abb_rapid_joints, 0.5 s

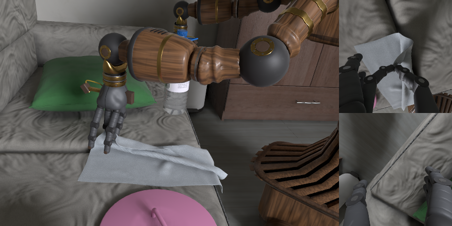R joints 55 -22 24 -12 -81 -70, 671 17 100, 0 0 -100, 0 100 0, 126, tips 0 -75 145, 23 74 147, 0 74 147, -23 74 147. L joints 5 50 77 50 -87 97, 453 593 81, 0 0 -100, 29 -96 1, 0, tips 0 7 146, 23 -79 144, 0 -9 147, -23 -78 145. Torso joints 489. Camera -64 1067 514, 52 -72 -46, -78 -61 9
T_ROB_R: MoveAbsJ [55.1,-21.8,23.8,-12.4,-81.1,-69.9], vmax, fine, tool0;
T_ROB_R: g_MoveTo 126.1;
T_ROB_R: Set_thumb [0.0,-75.3,145.1];
T_ROB_R: Set_index [23.0,73.6,146.7];
T_ROB_R: Set_middle [0.0,73.6,146.7];
T_ROB_R: Set_ring [-23.0,73.6,146.7];
T_ROB_L: MoveAbsJ [5.1,50.1,76.9,50.2,-86.5,96.9], vmax, fine, tool0;
T_ROB_L: g_MoveTo 0.0;
T_ROB_L: Set_thumb [0.0,7.4,145.5];
T_ROB_L: Set_index [23.0,-79.3,144.4];
T_ROB_L: Set_middle [0.0,-8.7,146.9];
T_ROB_L: Set_ring [-23.0,-77.7,145.3];
Set_torso [488.7];

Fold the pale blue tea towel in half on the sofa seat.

T_ROB_L: MoveAbsJ [6.6,53.3,61.4,54.3,-79.1,44.3], vmax, fine, tool0;
T_ROB_L: g_MoveTo 0.5;
T_ROB_L: Set_thumb [0.0,-20.3,127.8];
T_ROB_L: Set_index [23.0,-77.3,145.0];
T_ROB_L: Set_middle [0.0,32.4,117.5];
T_ROB_L: Set_ring [-23.0,-77.6,145.3];
